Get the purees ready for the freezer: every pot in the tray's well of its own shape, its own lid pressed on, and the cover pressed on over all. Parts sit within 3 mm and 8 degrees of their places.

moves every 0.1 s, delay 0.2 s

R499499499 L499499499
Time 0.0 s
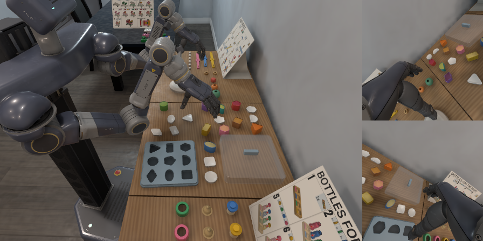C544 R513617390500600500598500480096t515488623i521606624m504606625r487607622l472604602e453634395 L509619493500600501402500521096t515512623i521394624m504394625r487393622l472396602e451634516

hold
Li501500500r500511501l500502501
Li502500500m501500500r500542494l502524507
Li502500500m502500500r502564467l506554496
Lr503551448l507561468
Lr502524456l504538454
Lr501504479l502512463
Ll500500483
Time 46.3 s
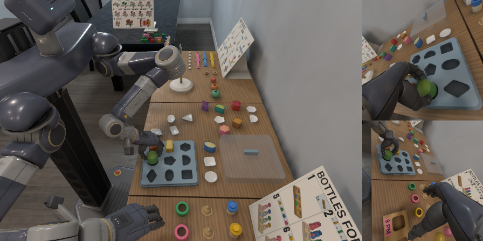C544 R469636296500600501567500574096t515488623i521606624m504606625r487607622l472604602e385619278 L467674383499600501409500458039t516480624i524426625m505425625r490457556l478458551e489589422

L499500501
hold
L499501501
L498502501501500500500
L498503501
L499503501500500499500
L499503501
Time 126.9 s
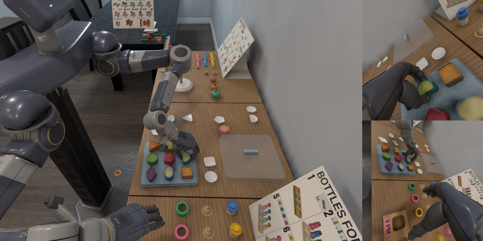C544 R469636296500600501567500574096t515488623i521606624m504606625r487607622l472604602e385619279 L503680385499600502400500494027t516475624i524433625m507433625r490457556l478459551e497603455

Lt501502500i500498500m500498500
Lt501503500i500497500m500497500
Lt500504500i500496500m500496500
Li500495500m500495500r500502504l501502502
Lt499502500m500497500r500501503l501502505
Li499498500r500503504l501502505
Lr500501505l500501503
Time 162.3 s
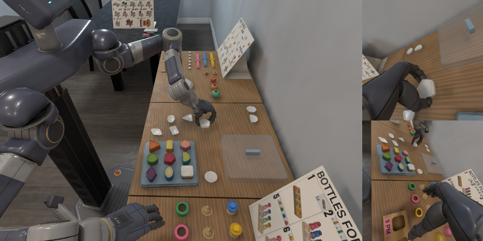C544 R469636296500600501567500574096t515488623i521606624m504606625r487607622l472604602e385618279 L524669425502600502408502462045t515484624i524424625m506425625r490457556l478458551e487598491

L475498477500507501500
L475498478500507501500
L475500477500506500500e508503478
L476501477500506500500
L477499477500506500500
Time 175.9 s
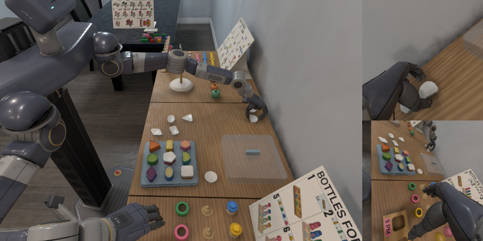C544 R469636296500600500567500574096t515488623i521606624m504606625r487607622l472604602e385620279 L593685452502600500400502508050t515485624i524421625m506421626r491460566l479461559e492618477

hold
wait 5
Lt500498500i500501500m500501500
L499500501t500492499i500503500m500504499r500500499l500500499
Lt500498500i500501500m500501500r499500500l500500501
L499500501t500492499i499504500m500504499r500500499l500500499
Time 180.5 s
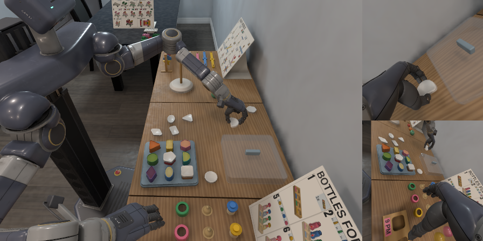C544 R469636296500600500567500574096t515488623i521606624m504606625r487607622l472604602e386620279 L558668426503600500400503503033t515476624i524429625m507428625r490458556l478459551e486599492

L470500480500499500500
L470501480500499500500
L470500481500499501500
L470497481500499500500e506497487
L471497481500499500500
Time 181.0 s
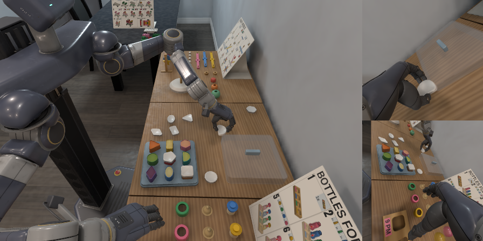C544 R469636296500600501567500574096t515488623i521606624m504606625r487607622l472604602e385620279 L542669414502600500400502501033t515476624i524429625m507428625r490458556l478459551e488598489

L471498481500499500500
L471500480500499501500e507501481
L471500479500499501500
L471500480500499500500
L471499480500499500500
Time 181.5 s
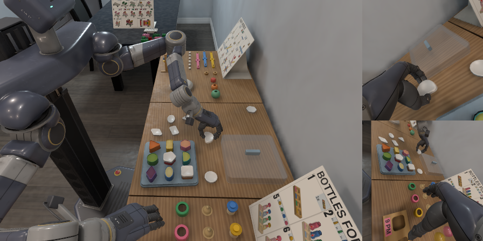C544 R469636296500600500567500574096t515488623i521606624m504606625r487607622l472604602e385620279 L527669403502600500400502499033t515476624i524429625m507428625r490458556l478459551e492598481

L471500480500499500500e507501473
L471500480500499500500
L471500481500499500500
L472501481500499501500
L480506486
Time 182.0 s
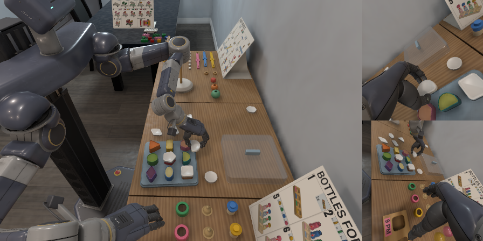C544 R469636296500600500567500574096t515488623i521606624m504606625r487607622l472604602e386620279 L511668391503600501400503497033t515476624i524429625m507428625r490458556l478459551e496599468

L487511492500499500500e501506483
L493510497
L498506500
L500503501
hold
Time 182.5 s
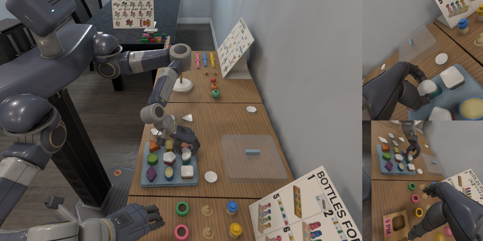C544 R469636296500600501567500574096t515488623i521606624m504606625r487607622l472604602e386621278 L503672385502600501400502495033t515476624i524429625m507428625r490458556l478459551e497602457

Lt502484496m499508498r500499500
hold
hold
hold
L500500502
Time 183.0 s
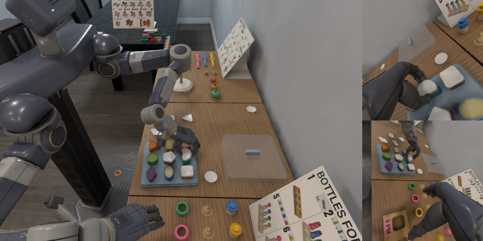C544 R469636296500600501567500574096t515488623i521606624m504606625r487607622l472604602e386621278 L503673385502600501400502495033t516476624i524429625m506429625r490457556l478459551e497603457

hold
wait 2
L499501501
L499502502500501500500
L498503502
L498503501
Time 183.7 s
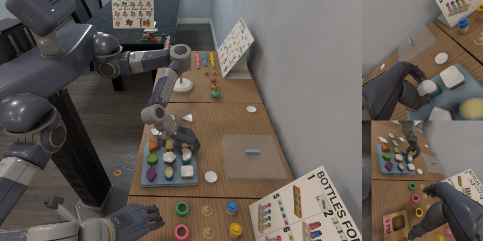C544 R469636296500600501567500574096t515488623i521606624m504606625r487607622l472604602e386621278 L503673385502600501400502495033t516476624i524429625m506429625r490457556l478459551e497603457

L498502500500501500500
L499501501
L499501501
L499502501
hold
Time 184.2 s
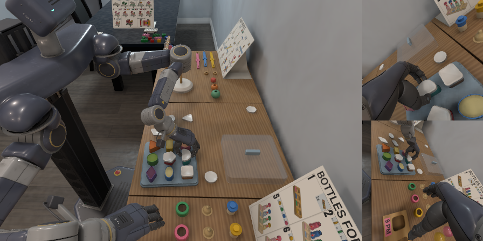C544 R469636296500600501567500574096t515488623i521606624m504606625r487607622l472604602e386621278 L503675385502600501400502497033t516476624i524429625m506429625r490457556l478459551e497604458

L499501501
hold
hold
L500501501
Lt500484497
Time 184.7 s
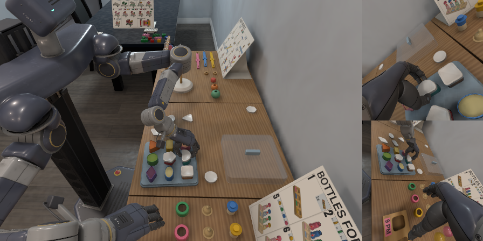C544 R469636296500600501567500574096t515488623i521606624m504606625r487607622l472604602e386621278 L503676385502600501400502497033t516476624i524428625m506429625r490457556l478459551e497605457

hold
L499501501
L499501502
hold
hold
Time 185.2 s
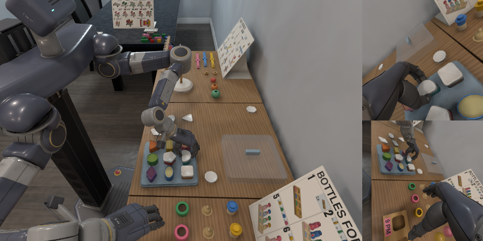C544 R469636296500600501567500574096t515488623i521606624m504606625r487607622l472604602e386621278 L503676385502600501400502497033t515477624i524429625m506429625r490457556l478459551e497605457

L499501501
hold
hold
L500501502
L499502501
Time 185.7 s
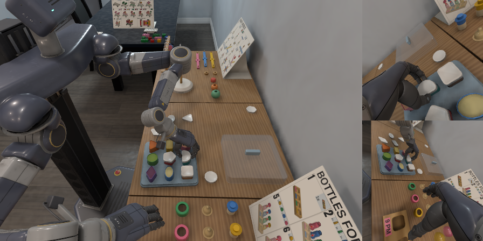C544 R469636296500600501567500574096t515488623i521606624m504606625r487607622l472604602e386621278 L503677385502600501400502497033t515477624i524429625m506429625r490457556l478459551e497605457

hold
L500499501
hold
L499500501
hold
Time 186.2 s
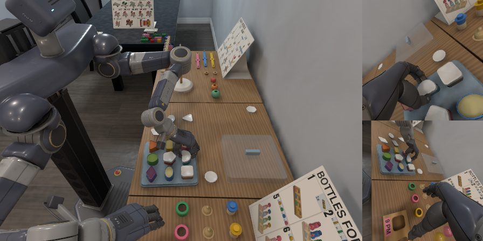C544 R469636296500600501567500574096t515488623i521606624m504606625r487607622l472604602e386621278 L503677385502600501400502497033t515477624i524429625m506429625r490457556l478459551e497605457

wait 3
L499500502
L499501502
hold
L499502502
hold
L499502501
L500503501
Lt500483496m501507498
hold
L500503501
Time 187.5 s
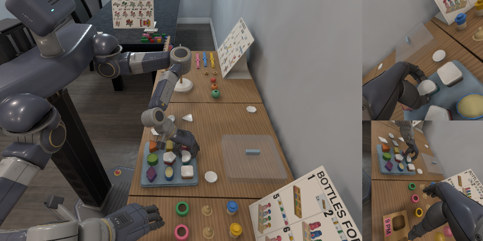C544 R469636296500600501567500574096t515488623i521606624m504606625r487607622l472604602e386621278 L503677385502600501400502497033t515476624i524429625m506429625r490457556l478459551e497606457

L499504501
hold
hold
L500504501
hold
L499505502
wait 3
L499506502
hold
hold
L499506502
L499507502
hold
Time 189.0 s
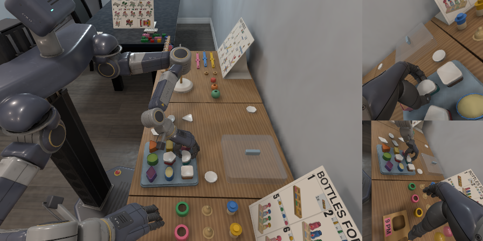C544 R469636296500600501567500574096t515488623i521606624m504606625r487607622l472604602e386621278 L503678385503600501400503497033t515476624i524429625m507429625r490457556l478459551e497606457

Lt502483495
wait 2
L499503502t501485497i499506499m500506499
L499501502t500494499i499503500m500502500
L499501501t500501500i500499500m500499500
Lt500502500i500498500m500498500
hold
Lm500499500
